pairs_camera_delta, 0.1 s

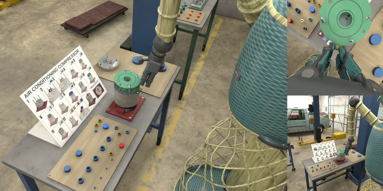R 10 -70 1248, -32 68 66, 8 -68 73, 17. Camera 991, 7 -72 -69

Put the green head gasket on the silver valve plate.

position x=-1 y=+12 z=+13 rotation rx=+0.1 ry=-0.1 rz=+0.0 grip=-17
